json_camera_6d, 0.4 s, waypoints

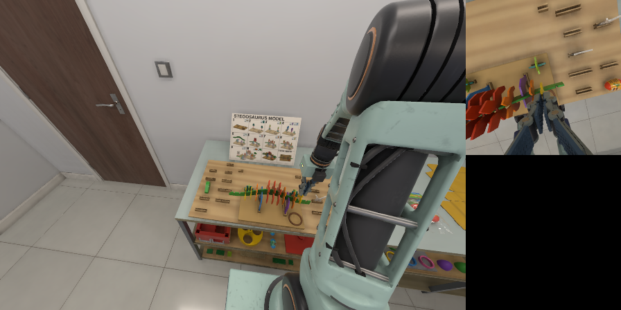R 297 152 653, 1 73 68, 99 9 -10, 3. Base. Camera 735, 0 -73 -68
{"arm": {"position": [0.297, 0.152, 0.653], "rotation": [0.134, -0.678, 0.723, 0.991, 0.086, -0.103], "gripper": 0.003}, "base": [0.000, 0.000, 0.000]}

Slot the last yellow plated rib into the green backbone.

{"arm": {"position": [0.297, 0.159, 0.659], "rotation": [0.135, -0.678, 0.723, 0.991, 0.087, -0.103], "gripper": 0.000}, "base": [0.000, 0.000, 0.000]}
